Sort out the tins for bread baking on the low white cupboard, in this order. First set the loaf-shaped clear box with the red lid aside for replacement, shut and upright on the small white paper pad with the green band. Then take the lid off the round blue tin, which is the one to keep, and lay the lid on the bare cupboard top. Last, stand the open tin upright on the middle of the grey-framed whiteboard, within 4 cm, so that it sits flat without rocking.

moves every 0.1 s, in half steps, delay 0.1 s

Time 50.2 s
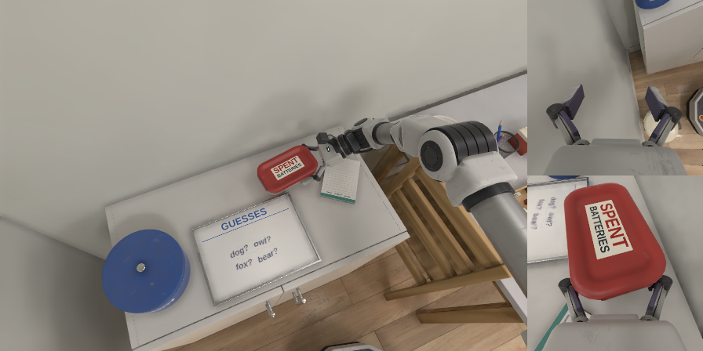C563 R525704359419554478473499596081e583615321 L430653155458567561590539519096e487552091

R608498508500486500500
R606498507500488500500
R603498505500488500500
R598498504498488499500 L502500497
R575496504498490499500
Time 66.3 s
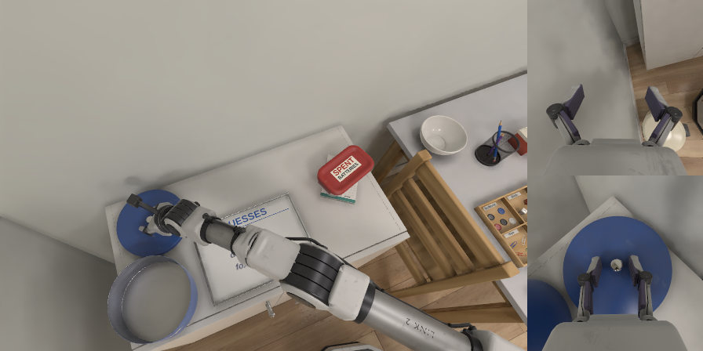C563 R420707319437574522532500595045e522642273 L430690154458567561590539519096e487589090

R506428499
R509416494
R520418475499498494500
R533432450497494489497
R544458429495492485500
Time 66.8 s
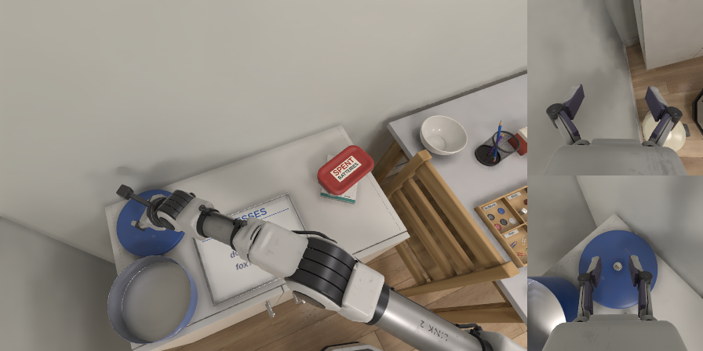C563 R421690317437575521532500595045e524626271 L430690154458567561590539519096e487589090

R550484418494490482496
R549498420494490482500
R546502425494492482500
R537502440495494485500
R526500457496494488500
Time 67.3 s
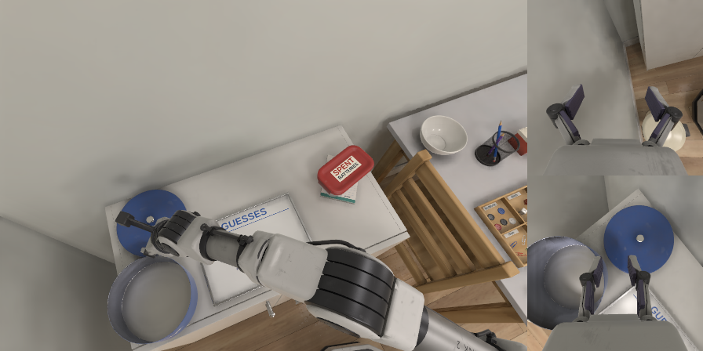C563 R433684297446583514524499597041e528604262 L430690154458567561590539519096e487589091

R519502474
R511500486498498496500
R507500493
hold
hold
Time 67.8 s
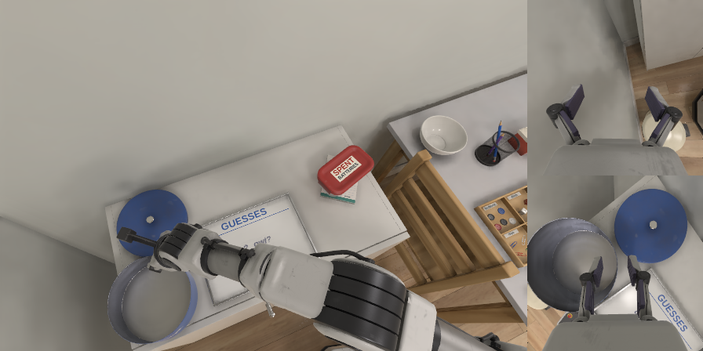C563 R437684290451586511522500598041e529600258 L430690154458567561590539519096e487589091

hold
hold
hold
R501500503
hold
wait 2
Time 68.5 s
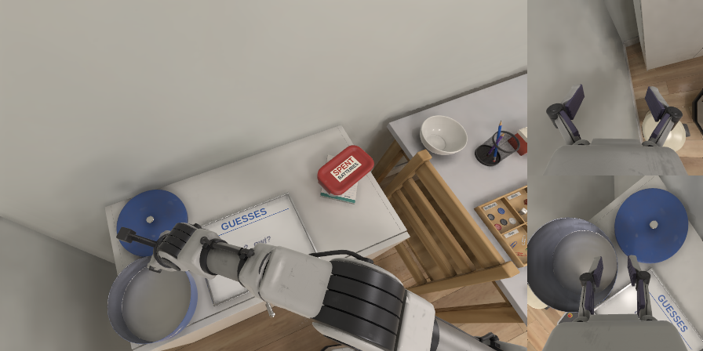C563 R436685290451587511521500598041e528601259 L430690154458567561590539520096e487589091

R502518501
R501540503
R500554504
R501556503
R502550501
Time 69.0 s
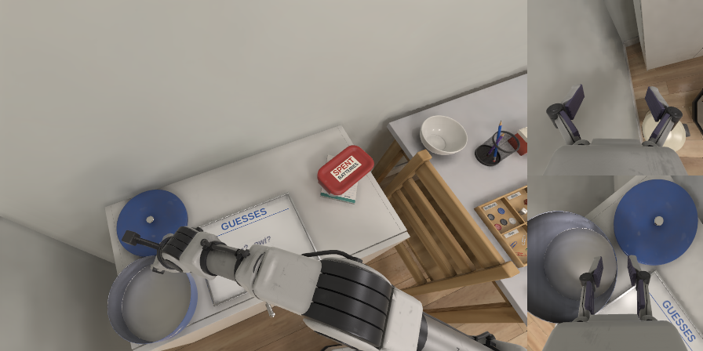C563 R436692291451587511521500598041e526605260 L430690154458567561590539520096e487589091

R502538501
R503520502
hold
hold
R503498499500500500460
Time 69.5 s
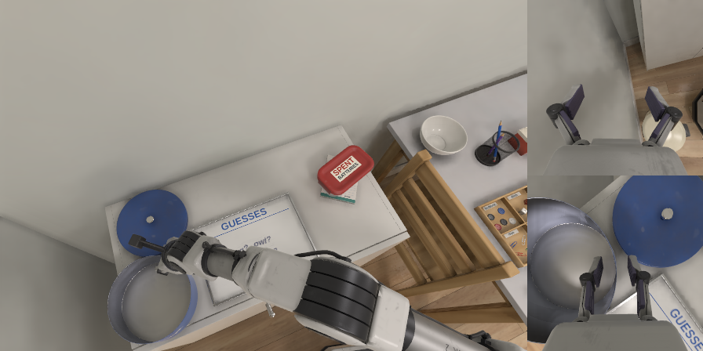C563 R436701291451587511521500598041e524610261 L430690154458567561590539519096e487589091

hold
hold
hold
hold
hold
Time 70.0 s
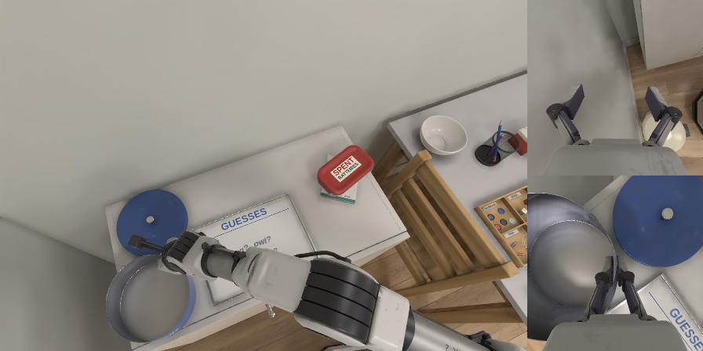C563 R436701291452587511521499598005e524610261 L430690154458567561590539520096e487589091

R502494501
R502480501
R503464499
R504456500
R506460499
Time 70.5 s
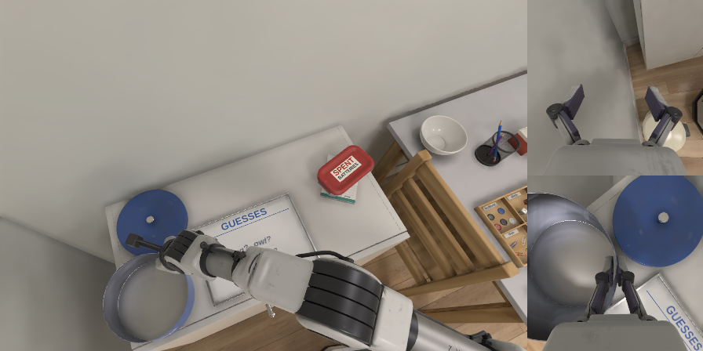C563 R435698291452587512521499598005e525608260 L430690154458567561590539519096e487589091

R503470499
R503482499
hold
hold
R504496500496500502500
